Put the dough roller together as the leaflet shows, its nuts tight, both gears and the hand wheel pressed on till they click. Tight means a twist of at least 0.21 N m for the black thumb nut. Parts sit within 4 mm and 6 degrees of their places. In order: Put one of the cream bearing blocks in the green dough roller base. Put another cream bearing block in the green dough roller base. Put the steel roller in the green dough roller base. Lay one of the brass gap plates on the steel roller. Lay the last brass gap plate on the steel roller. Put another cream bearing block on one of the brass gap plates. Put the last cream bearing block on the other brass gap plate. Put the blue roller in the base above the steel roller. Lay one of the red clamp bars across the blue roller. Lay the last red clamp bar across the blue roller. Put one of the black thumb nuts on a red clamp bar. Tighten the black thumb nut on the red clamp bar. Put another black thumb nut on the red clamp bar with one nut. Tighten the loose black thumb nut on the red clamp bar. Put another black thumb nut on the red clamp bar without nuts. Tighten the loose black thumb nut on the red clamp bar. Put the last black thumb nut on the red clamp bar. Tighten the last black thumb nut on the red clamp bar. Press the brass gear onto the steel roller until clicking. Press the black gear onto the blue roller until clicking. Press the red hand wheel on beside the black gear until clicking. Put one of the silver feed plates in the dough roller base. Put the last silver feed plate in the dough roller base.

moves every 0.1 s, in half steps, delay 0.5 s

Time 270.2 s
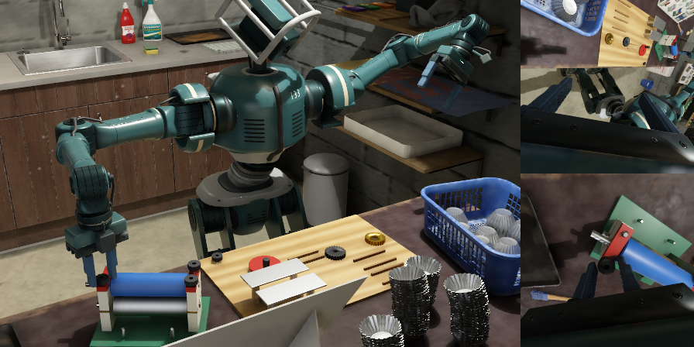C525 R421679511500600500574500567034e394630580 L617628655450579465427439468110e610616733

R500500500498386500500e500494500
R500500500500386500500
R500498500500386500500
R500500500500386500500
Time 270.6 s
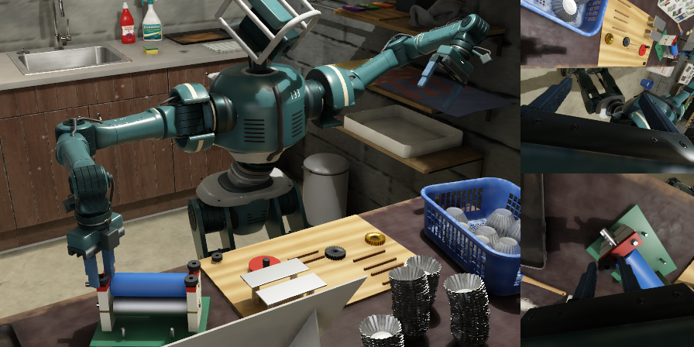C525 R420679511500600500538500593034e394631580 L617628655450579465427439468110e610616733

R500500500498386500500
R500500500498386500500
R500500500500386500500
R500500500500386500500
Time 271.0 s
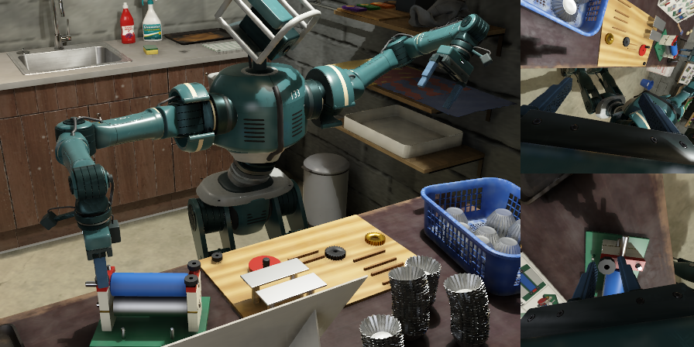C525 R420679511500600500456500590034e394630580 L617628655450579465427439468110e610616733

R500500500500386500500e500494502
R500500500498386500500
R500500500498386500500
R500502500500386500500
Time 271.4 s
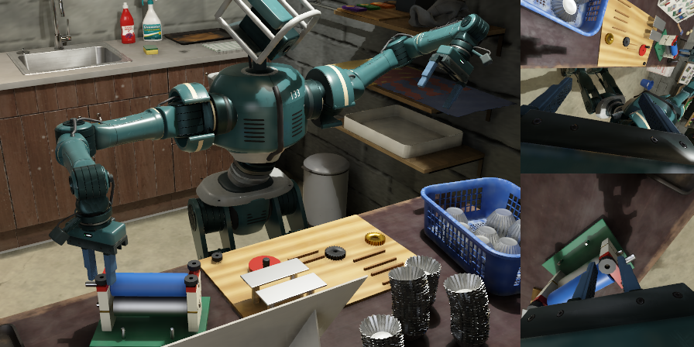C525 R420679511500600500401500516034e394631580 L617628655450579465427439468110e610616733

R500500500500388500500
R500500500500388500500
R500500500500386500500
R500500500500386500500e500494502
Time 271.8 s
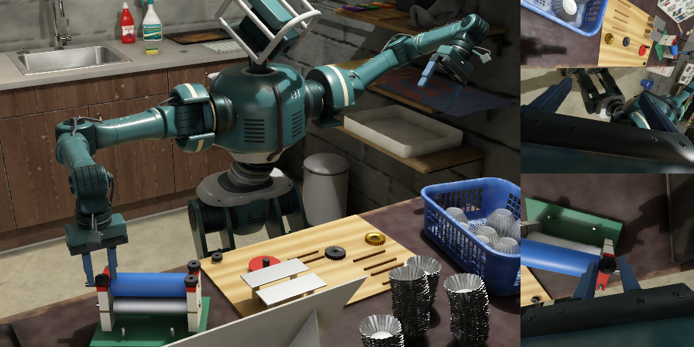C525 R421679511500600500417500445034e394630580 L617628655450579465427439468110e610616733

R500500500500386500500
R500498500498388500500
R500500500498386500500
R500500500500386500500
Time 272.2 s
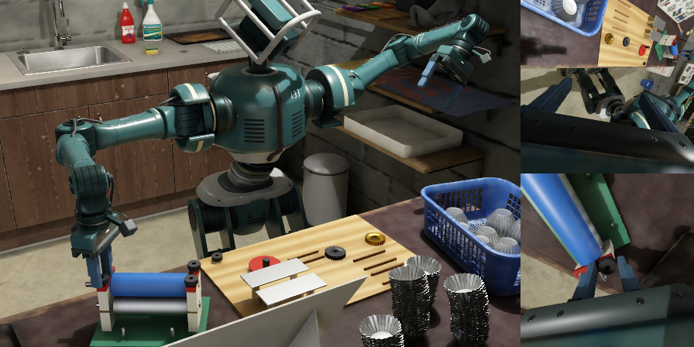C525 R420679511500600500485500401034e394631580 L617628655450579465427439468110e610616733

R500500500500386502500
R500500500500394500500
R500502500500434500500
R500500500500476500500
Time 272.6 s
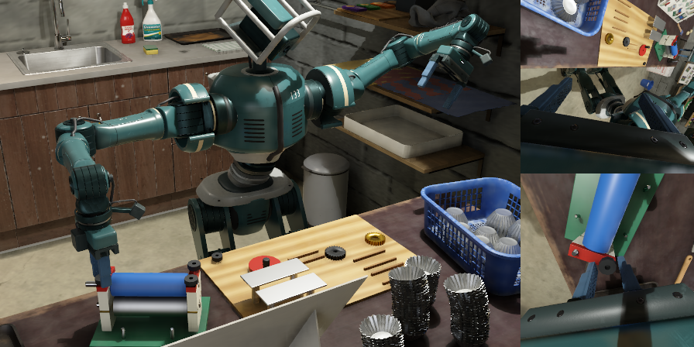C525 R421679511500600500564500423034e394630580 L617628655450579465427439468110e610616733

hold
hold
R500500500500502500466
hold
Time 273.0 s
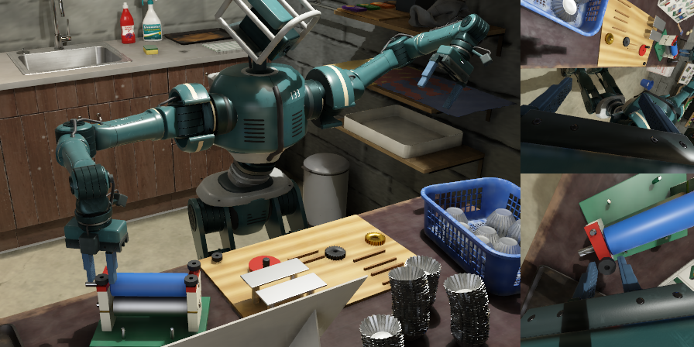C525 R420679511500600500600500494034e394631580 L617628655450579465427439468110e610616733

R500500500500500500500
hold
R500500500500508500500
R500500500500548500500e500490502
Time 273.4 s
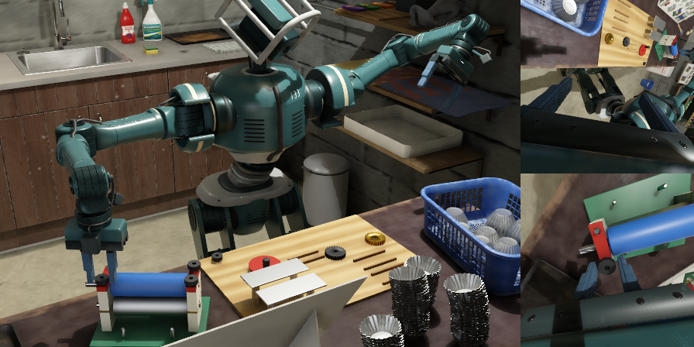C525 R420679511500600500600500496032e394631580 L617628655450579465427439468110e610616733

R500500500500592500500
R500500500500612500500
R500500500500616500500
R500500500500616500500
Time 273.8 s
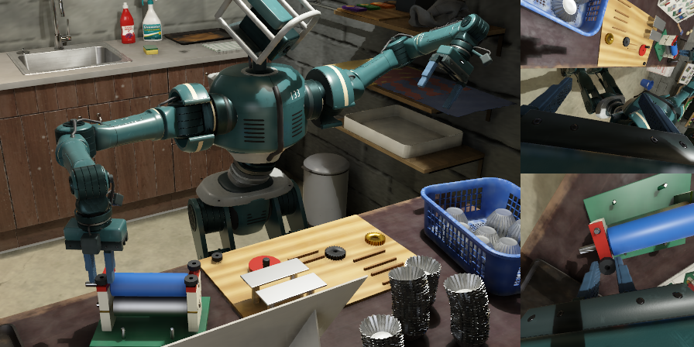C525 R420679511500600500600500495025e394631580 L617628655450579465427439468110e610616733

R500500500500616500500
R500500500500618500500
R498500500500618498500
R498500500500616498500
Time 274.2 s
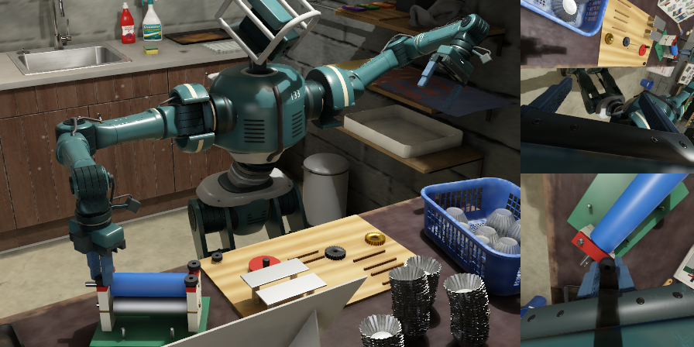C525 R421679511500600500575500434025e394630580 L617628655450579465427439468110e610616733

R498500500500618500500e500496500
R498500502502618500500
R500500502502618500500
R500500502502618500500
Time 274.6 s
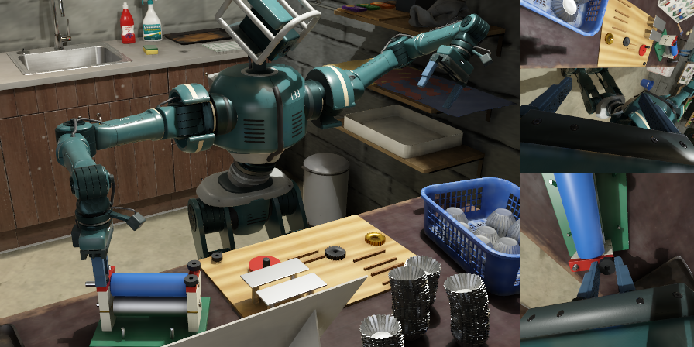C525 R421679511499600500499500400025e394631580 L617628655450579465427439468110e610616733

R500500502500616498500
R500500502500616498500e498494502
R500500502502618498500
R500500502502618498500
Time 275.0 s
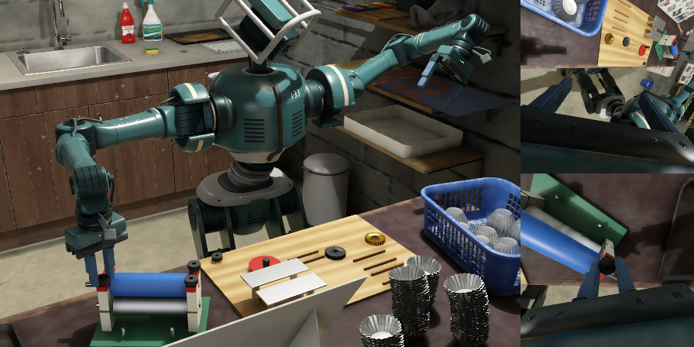C525 R420679510499600500416499445025e394631580 L617628655450579465428439467110e610616733

R500500502502620498500
R500500502500622500500
R500500500500622500500
R498500500502620500500
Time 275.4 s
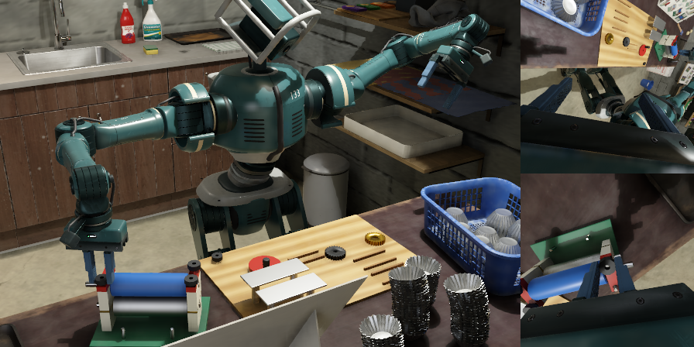C525 R420679510499600499402499517025e394630580 L617628655450579465428439467110e610616733

R498500500502612500500
R500500500500570500500
hold
R500500500500506500500
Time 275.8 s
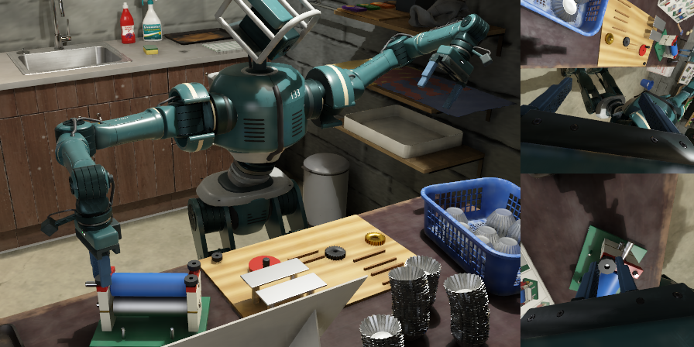C525 R421679511500600500449500586028e394631580 L617628655450579465427439468110e610616733

hold
R500500500500502500515
hold
hold
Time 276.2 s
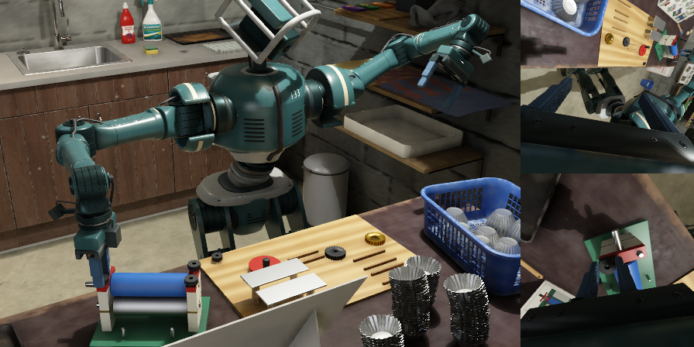C525 R420679511500600500510500599027e394631580 L617628655450579465427439468110e610616733

hold
R500496502
R506474507e499486504
R514456520500498500500
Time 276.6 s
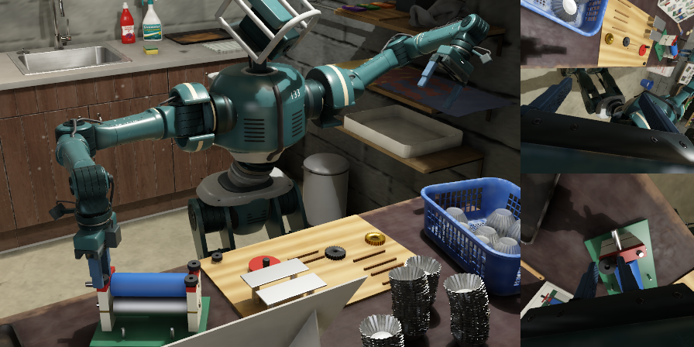C525 R420679511500600500511500599041e394631580 L617628655450579465427439468110e610616733

R540462547500482500500
R564484575500462500500
R577504590500448500500
R581516596502442500500
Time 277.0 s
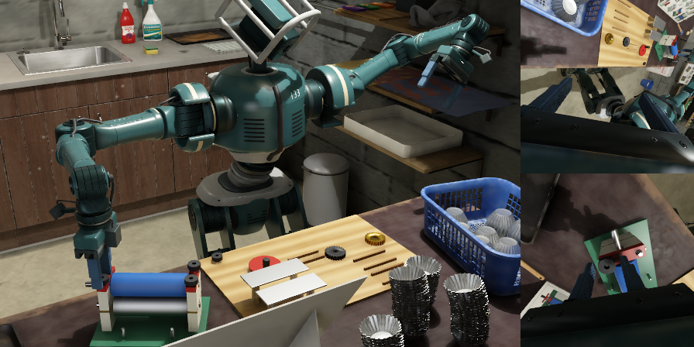C525 R420679511500600500511500599042e394631580 L617628655450579465427439468110e610616733

R581524596502438500500
R579528596502434500500
R577530599502432500500
R575530599502434500500
